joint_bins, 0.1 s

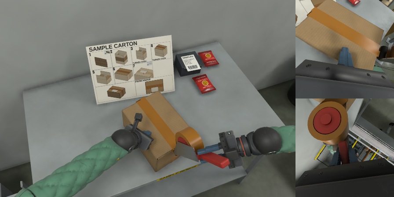R joints 27 46 -66 139 -148 36 141, 459 54 286, 29 87 -41, -70 -10 -71, 22. L joints 63 57 -99 113 -121 24 5, 678 159 150, 35 -61 -71, -87 -49 0, 0. Torso joints 861. Base. Camera 184 385 1110, 55 -25 -80, -39 -92 2

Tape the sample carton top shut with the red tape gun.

128 128 128 127 129 127 127 0 128 128 128 128 128 128 128 0 128 128 128 128
